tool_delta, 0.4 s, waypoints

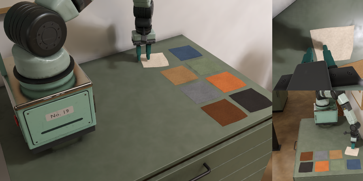R 27 688 1142, 0 100 0, 98 0 19, 31. Camera 711, 0 61 79, 100 1 0

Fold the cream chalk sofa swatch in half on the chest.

R500500511500500500500
